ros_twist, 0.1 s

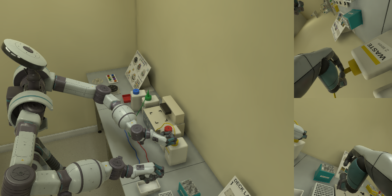R 600 -636 238, 52 -13 -84, 81 -22 54, 16, tips 24 32 133, 26 84 135, 9 54 93. L 836 -352 232, 98 18 -8, -18 98 -5, 0, tips 24 -45 134, 28 -66 136, 9 -55 85. Base. Camera 250 -1488 1394, 27 78 -56, 95 -33 0

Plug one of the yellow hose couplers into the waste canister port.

right_twist: {linear: {x: 0.000, y: 0.000, z: 0.000}, angular: {x: 0.00, y: 0.00, z: 0.00}}
right_gripper: {position: 0.016}
right_thumb: {thumb_x: 0.000, thumb_y: 0.000, thumb_z: 0.000}
right_index: {index_x: 0.000, index_y: 0.000, index_z: 0.000}
right_middle: {middle_x: 0.000, middle_y: 0.000, middle_z: 0.000}
left_twist: {linear: {x: 0.000, y: -0.005, z: -0.006}, angular: {x: 0.00, y: 0.00, z: 0.00}}
left_gripper: {position: 0.000}
left_thumb: {thumb_x: -0.005, thumb_y: 0.081, thumb_z: 0.021}
left_index: {index_x: -0.016, index_y: -0.098, index_z: 0.026}
left_middle: {middle_x: 0.000, middle_y: 0.005, middle_z: 0.022}
cmd_vel: {linear: {x: 0.000, y: 0.000}, angular: {z: 0.00}}
